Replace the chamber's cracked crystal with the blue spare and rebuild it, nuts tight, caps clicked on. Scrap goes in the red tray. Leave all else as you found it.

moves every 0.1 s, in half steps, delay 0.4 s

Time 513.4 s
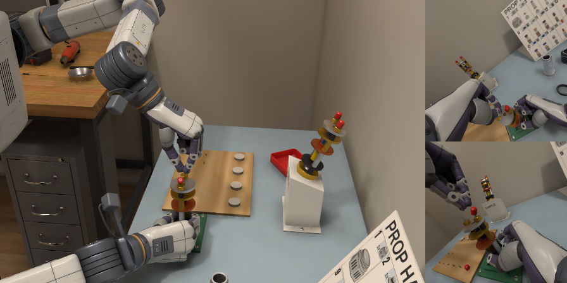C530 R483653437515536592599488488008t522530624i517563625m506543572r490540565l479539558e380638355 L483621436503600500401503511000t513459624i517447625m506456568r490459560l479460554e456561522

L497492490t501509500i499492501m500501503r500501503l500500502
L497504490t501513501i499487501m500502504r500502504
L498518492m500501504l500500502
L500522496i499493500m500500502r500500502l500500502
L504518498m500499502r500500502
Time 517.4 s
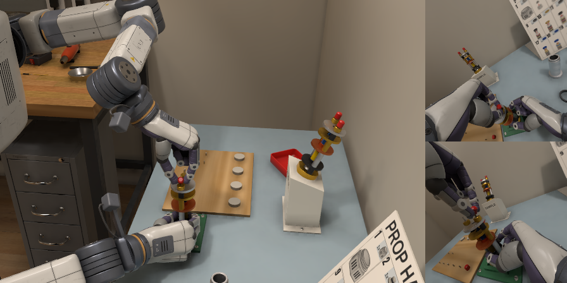C530 R483653437515536592599488488008t522530624i517563625m506543572r490540565l479539558e380638355 L482625433502600500400502494000t515463624i516442626m506456570r490460562l479461556e457568515

L504502500491500500500m500500497l500500498
L504502503484500499500
L503504505477500498500m500499498r499499499l500499499
L504502507470500499500
L504504507464500500500
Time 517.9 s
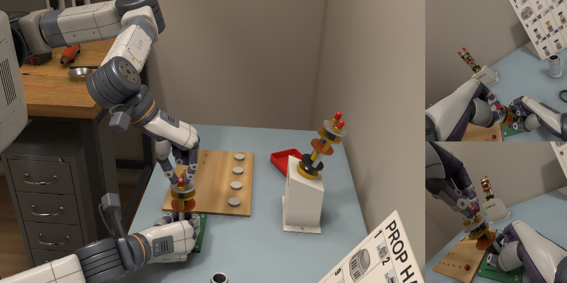C530 R483653437515536592599488488008t522530624i517563625m506543572r490540565l479539558e380638355 L482625433502600498400502494000t515463624i516442626m507456567r491460559l479460554e457568516

L506504508462500499500
L505506509461500498500e506528564
L504506507461500498500
L504506507463500498500
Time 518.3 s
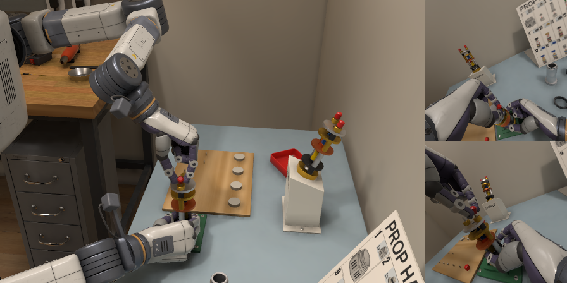C530 R483653437515536592599488488008t522530624i517563625m506543572r490540565l479539558e380638355 L482625434503598482400502494000t515463624i516442626m507455565r490459558l479459553e458571522

L504508507466500499500
L504508507469500500500
L505508504473500500500
L505506502484500499500
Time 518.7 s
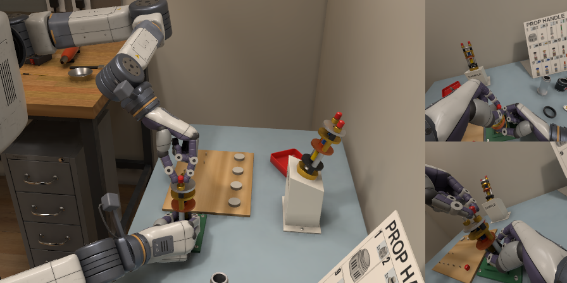C530 R483653437515536592599488488008t522530624i517563625m506543572r490540565l479539558e380638355 L482625435505589454400502493000t515463624i516442626m507455565r490459558l478459553e460579538

L504506500493500499500
hold
hold
hold
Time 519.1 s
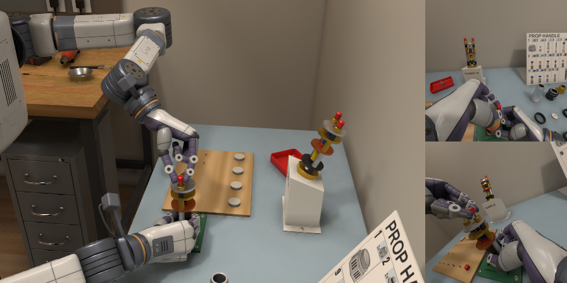C530 R483653437515536592599488488008t522530624i517563625m506543572r490540565l479539558e380638355 L482626435506579439400502492000t515464624i516442625m507455565r490459558l478459553e459586545

hold
L504504498t501495498i501506498r500499500
Lt500498500i500502500
Lt500501500i500499500r500501500
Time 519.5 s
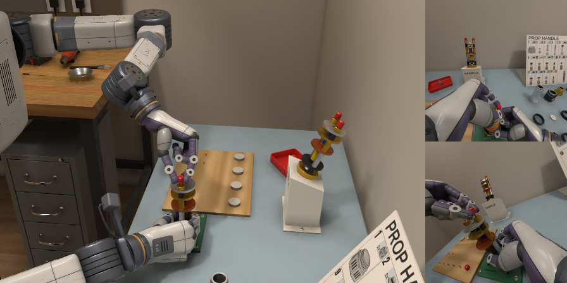C530 R483653437515536592599488488008t522530624i517563625m506543572r490540565l479539558e380638355 L482626435506579438400502493000t515464624i516442625m507455565r490459558l478459553e459586546

Lt500503500i500497500r500501500
Lt500505500i499495500
Lt500507500i499493500m500500502r500500503l500501502
Lt500505500i499496500m500501506r500501504
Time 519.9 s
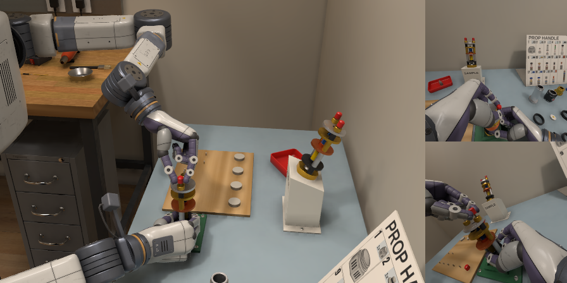C530 R483653437515536592599488488008t522530624i517563625m506543572r490540565l479539558e380638355 L482626435506579438400502492002t515465625i516441626m507455565r490458558l479459553e459586546

Lm500501505l500501505
Lm500499504r500502503
Lm500500502r500500502l501500504
Lm500500502r500500502
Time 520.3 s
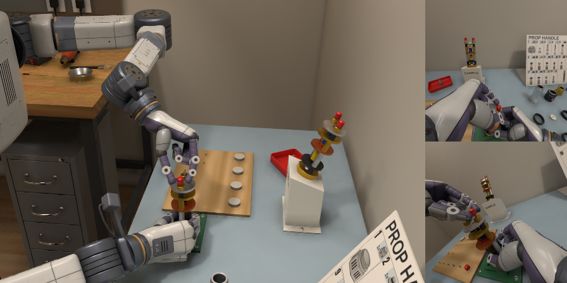C530 R483653437515536592599488488008t522530624i517563625m506543572r490540565l479539558e380638355 L482626435506579438400502493011t515471624i515435626m507455567r490460560l478460554e459586546

L505502497509502500500r500500502
L505500497519506502500m499500502r500500502e502466481
L506496495530508501500
L507496492537510502500r500499501
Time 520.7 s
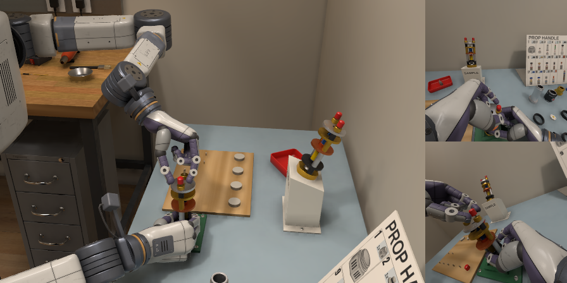C530 R483653437515536592599488488008t522530624i517563625m506543572r490540565l479539558e380638355 L482626435506579438400502493011t515471624i515435626m507456571r490460563l479461558e459586546

L504496491541510502500m500500501r500499501
L504496491543510501500
L504498491544510498500m500501501
L504500491542512499500e492458439
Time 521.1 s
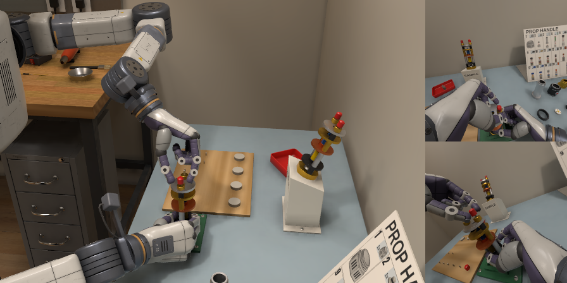C530 R483653437515536592599488488008t522530624i517563625m506543572r490540565l479539558e380638355 L482625435503588453400502498011t515472624i515435626m506456573r490460565l479460559e460579540

L505500493538510499500
L505498493533508499500
L504500495526506498500
L503502496515504499500
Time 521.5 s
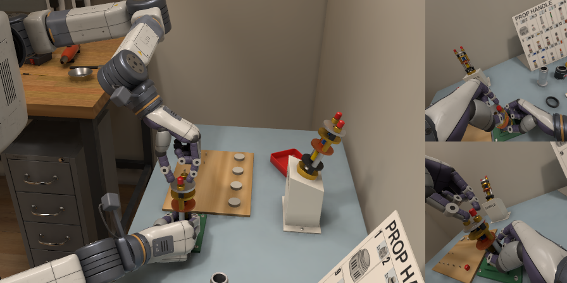C530 R483653437515536592599488488008t522530624i517563625m506543572r490540565l479539558e380638355 L482625434501598481400502506011t515472624i515435626m506457574r490460566l479460559e459571528

L504502500506502499500
hold
L506502499
hold
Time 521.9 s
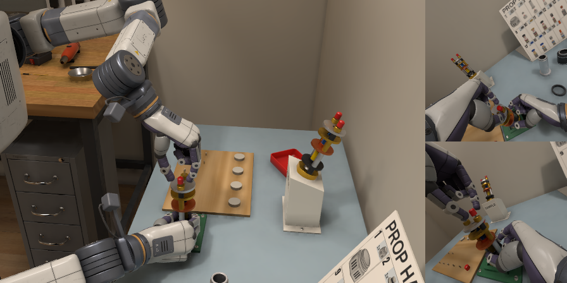C530 R483653437515536592599488488008t522530624i517563625m506543572r490540565l479539558e380638355 L482624434502600499401502511011t515472624i515435626m506457574r490460566l479460559e457567521

hold
L504506500
L506508499
L506508499
L506508499
hold
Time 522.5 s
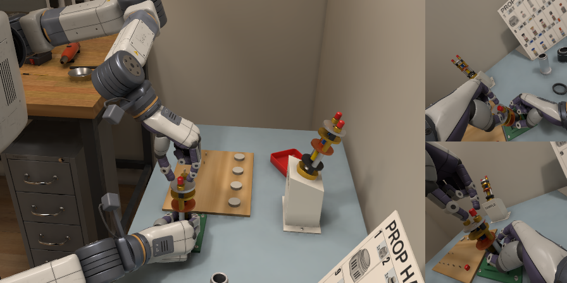C530 R483653437515536592599488488008t522530624i517563625m506543572r490540565l479539558e380638355 L482624434502600499401502511011t515472624i515435626m506457574r490460566l479460559e457566521

Lt500495500i501506500
hold
Lt500495500i501506500
Lt500496500i501506500
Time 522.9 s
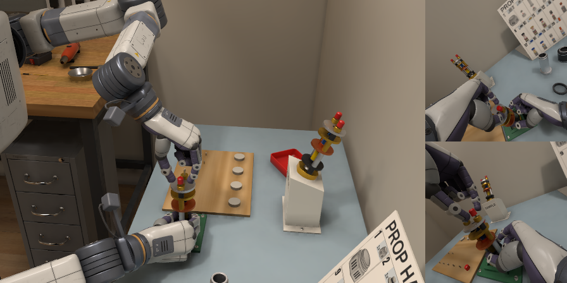C530 R483653437515536592599488488008t522530624i517563625m506543572r490540565l479539558e380638355 L482625434502600499401502511011t515472624i515435626m506457574r490460566l479460559e457567521

Lt500496500i500506500
Lt500500499
Lt501495499i501506498
Lt501490497i502510496m500500497r500500497l500500498
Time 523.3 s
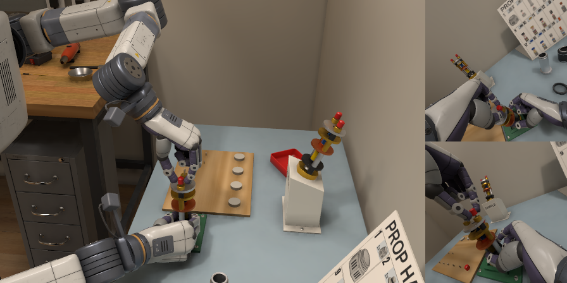C530 R483653437515536592599488488008t522530624i517563625m506543572r490540565l479539558e380638355 L482625434502600499401502511002t515467624i516441626m506457574r490460566l479460559e457567521

Lt501486495i502512494
Li502512495m500500497r500500497l501500497
Lt501486495i502513495m500500497r500500497
Lm500500497r500500497l501499498
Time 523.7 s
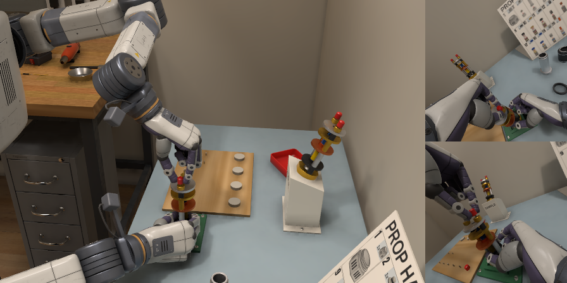C530 R483653437515536592599488488008t522530624i517563625m506543572r490540565l479539558e380638355 L482625434502600499401502511001t515466624i516444626m506457573r490460566l479460559e457567521

Lt502487496m500500497r500500497l500500498
hold
Lm500500497r500500497l500500498
Lt502485495i503515494l500499498
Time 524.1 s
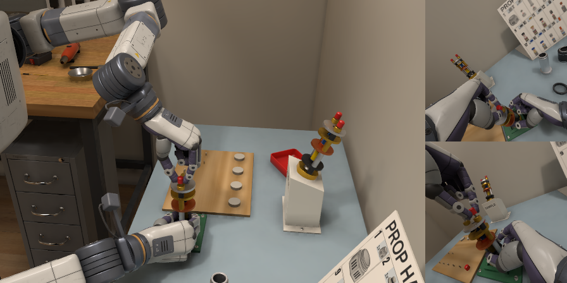C530 R483653437515536592599488488008t522530624i517563625m506543572r490540565l479539558e380638355 L482625434502600499401502511000t515465624i516444625m506457569r490460562l479460556e457567521

Lt502483495i503517494m500500497l500499498
L504504498i503517493m500500497r500499498l500499498
L504506498
Lt503483494m500499498l500499499
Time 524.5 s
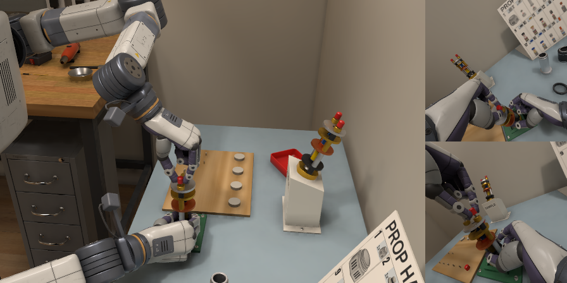C530 R483653437515536592599488488008t522530624i517563625m506543572r490540565l479539558e380638355 L482625434502600499401502511000t515465624i516444625m506456566r491460559l479460553e457567521

L504506498r499498499
L504506498
hold
hold
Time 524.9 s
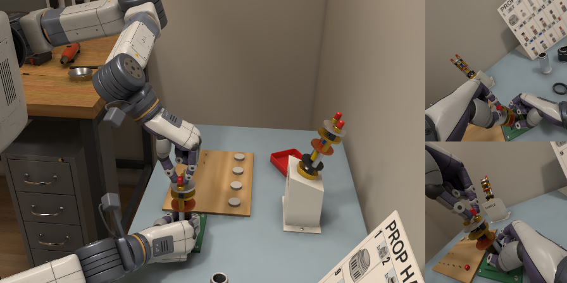C530 R483653437515536592599488488008t522530624i517563625m506543572r490540565l479539558e380638355 L482626434502600499401502511000t514465624i516445625m506456564r491459557l478459551e457567521

L504506500t503481493i503518492
L504508500t503480493i503519492
L504510500
hold
L504510500
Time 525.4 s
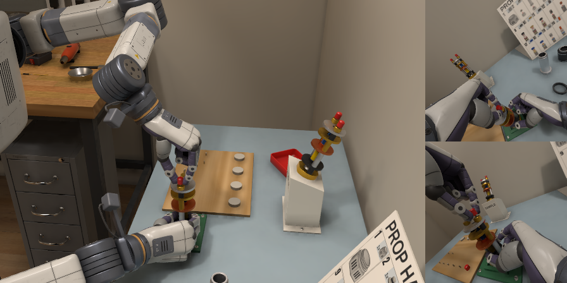C530 R483653437515536592599488488008t522530624i517563625m506543572r490540565l479539558e380638355 L482626434502600499401502511000t514464624i516444625m506455563r490458556l478458551e457567521

hold
hold
L504512500t504477491i504523490
Li504524489
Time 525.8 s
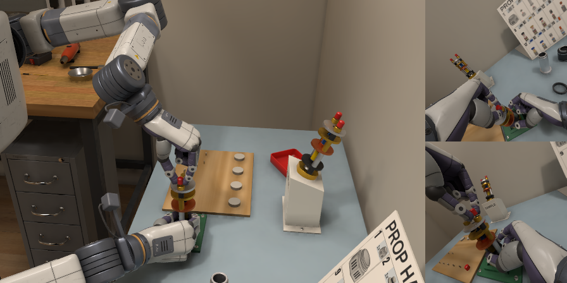C530 R483653437515536592599488488008t522530624i517563625m506543572r490540565l479539558e380638355 L482626434502600499401502511000t514464624i516444625m506455563r490458556l478458551e457568521

L504514500
Lt505477490
L504514498
L504514498
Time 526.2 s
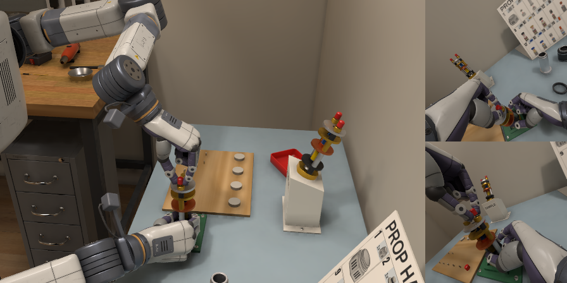C530 R483653437515536592599488488008t522530624i517563625m506543572r490540565l479539558e380638355 L482626434502600499401503511000t514464624i517444626m506455563r490458556l478458551e457568521

hold
hold
L504514500t506475489i504527486
L504516500t507474489
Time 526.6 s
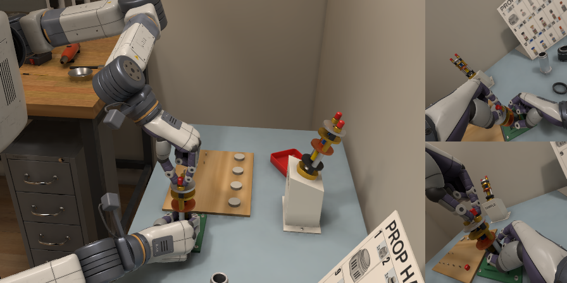C530 R483653437515536592599488488008t522530624i517563625m506543572r490540565l479539558e380638355 L482627434503600499401503511000t514463623i518444626m506455563r490458556l478458551e457568521

L504518500i504528486
Li505527486
L504518500
hold
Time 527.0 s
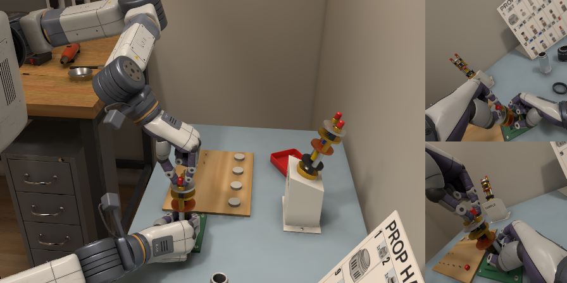C530 R483653437515536592599488488008t522530624i517563625m506543572r490540565l479539558e380638355 L482627434503600499401503511000t514463623i517444625m506455563r490458556l478458551e457568521

hold
L504516498
hold
L504512498t504478491i504522490
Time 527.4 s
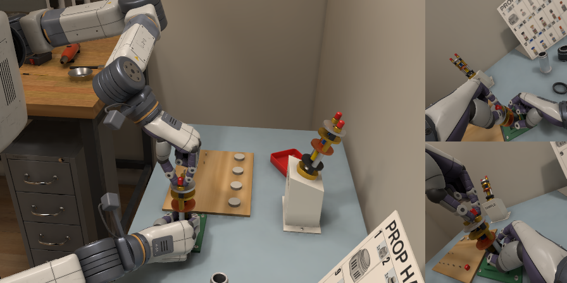C530 R483653437515536592599488488008t522531624i517563625m506543572r490540565l479539558e380638355 L482627434503600499401503511000t516464624i516445625m506455563r490458556l478458551e458568521

L504506498t504481493i504519492
L504504498t502490497i502510496
Lt501500500i500501500
Lt500502500i500498500
Lt500504500i499497500
Lt500507500i499493499m500500502r500501502l500501501
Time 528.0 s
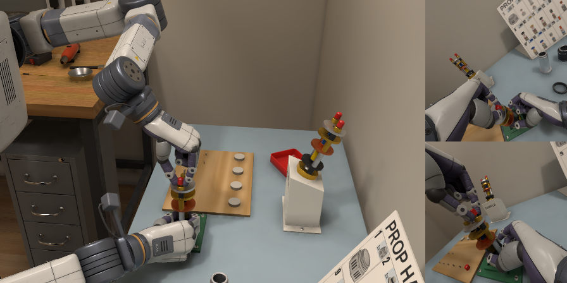C530 R483653437515536592599488488008t522530624i517563625m506543572r490540565l479539558e380638355 L482627434502600499401502511000t516464624i516444626m506455563r490458556l478458551e457568521

Lt500507500i499492499m500503504r500503503l500500503
L504502500t499503500m500501507r500502506l500501503
Li500498500m500500504r500501504l501502506
L506498499m500500503r500500503
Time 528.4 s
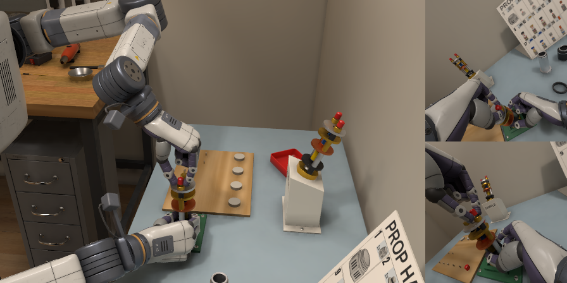C530 R483653437515536592599488488008t522530624i517563625m506543572r490540565l479539558e380638355 L482627434502600499401502511004t516467624i516441626m506455563r490458556l478458551e457568520

L506494499m500500502r500500502l500500503
L504492498r500500502l500500502
L504492498m500500502r500500502
L504496498m500500502r500500502
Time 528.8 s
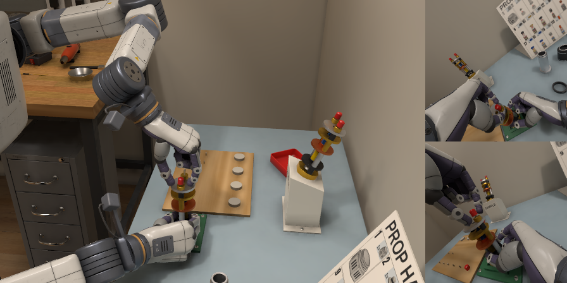C530 R483653437515536592599488488008t522530624i517563625m506543572r490540565l479539558e380638355 L482627434502600499401502511011t515472624i515434625m506457569r490460562l478460556e457568521

Lm500500502r500500502
L504502500m500500502
Lm500500502
Lm500499502
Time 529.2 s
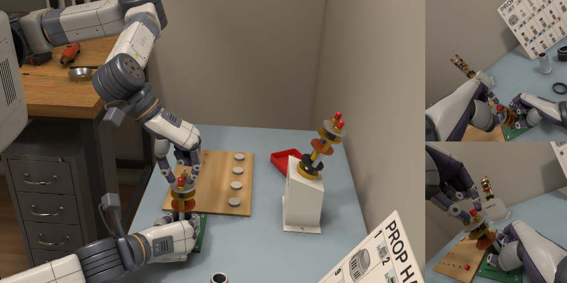C530 R483653437515536592599488488008t522530624i517563625m506543572r490540565l479539558e380638355 L482625434502600499401502511010t515471624i515435625m506457571r490460564l478460559e457567521

hold
hold
L504506500t500496500i500504500
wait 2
Lt500497500i500504500
Lt500497500i500504500
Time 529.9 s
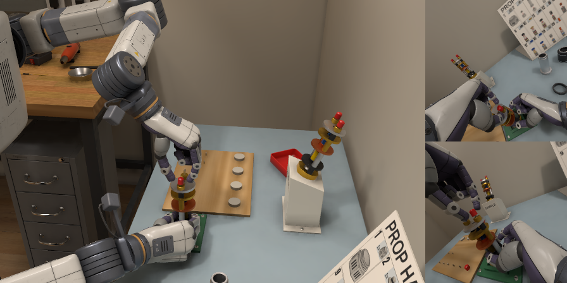C530 R483653437515536592599488488008t522530624i517563625m506543572r490540565l479539558e380638355 L482625434502600499401502511010t515471624i515435625m507457574r490460566l478460559e457567521

Lt500497500
Lt500497500i500504500
Lt500499499i500502499
Lt501494498i501507498m500500498r500499499l501500499
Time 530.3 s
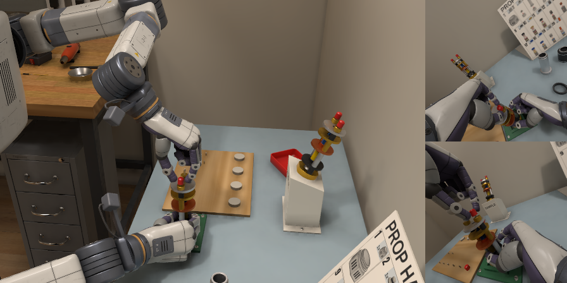C530 R483653437515536592599488488008t522530624i517563625m506543572r490540565l479539558e380638355 L482625434502600499401502511004t515467624i516440625m507457574r490460566l478460559e457567521

Lt501488496i502512495m500500497r500500497l501500497
Lt501487496i502513495
Lt501487496m500500497r500500497
Lm500500497r500500497l500500498
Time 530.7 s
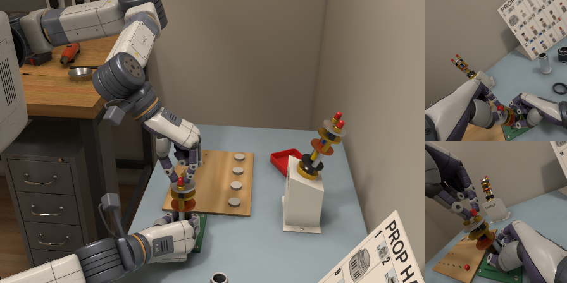C530 R483653437515536592599488488008t522530624i517563625m506543572r490540565l479539558e380638355 L482625434502600499401502511002t515466624i516442625m506457574r490460566l478460559e457567521

Lm500500497l500500498
Lt501492498i501507498m500500497r500500497l500499498
Lt501495499i501504499m500500497r500499497l500499498
Lt501494498i501505498m500500497l500499498
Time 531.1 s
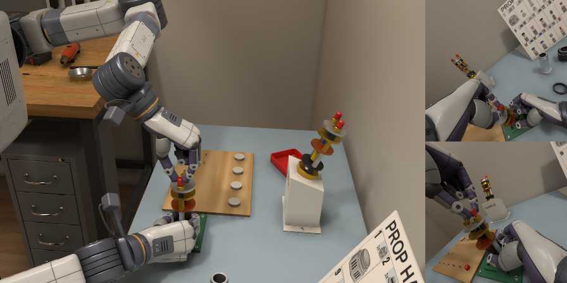C530 R483653437515536592599488488008t522530624i517563625m506543572r490540565l479539558e380638355 L482625434502600499401502511000t515465624i516443625m507456571r490460563l479460556e457567521

L504504498i501507498m500500497r500499498l500499498
Lt501492498m500500497r500499498l500499498
L504508498m500499498
L504510498i501508498m500499498r500499499
